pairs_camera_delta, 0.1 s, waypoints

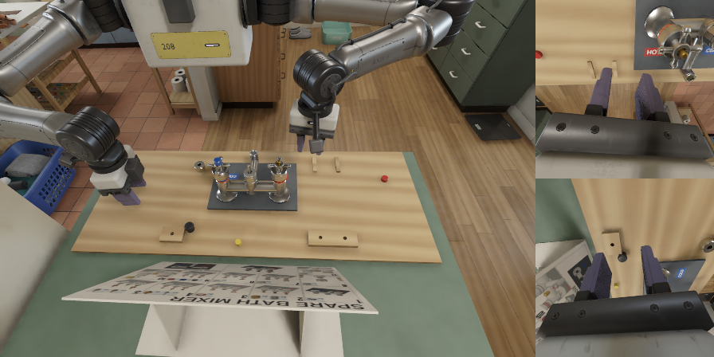R -307 29 604, 5 62 78, -4 -78 62, 41. L 100 -79 619, 4 62 78, -96 -18 19, 33. Base. Camera 1485, -5 -62 -78

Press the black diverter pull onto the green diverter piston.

R: position x=+23 y=+7 z=+0 rotation rx=+0.0 ry=+0.3 rz=+0.2 | L: position x=+66 y=+0 z=+13 rotation rx=+0.0 ry=-2.0 rz=-2.9 | base forward=+0 left=+0 turn_left=+0.0
